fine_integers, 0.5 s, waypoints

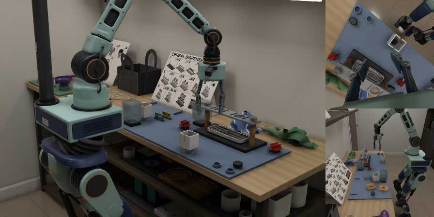R 420 -226 183, 1 -1 -100, -79 62 -1, 72. Base. Camera -706 -1271 669, 62 73 -30, 76 -64 1
42028,-22608,18275,-13754,28220,-112,7156,0,0,0

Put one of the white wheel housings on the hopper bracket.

36100,-19654,14692,-21094,23294,5,7156,-2,-11,-1
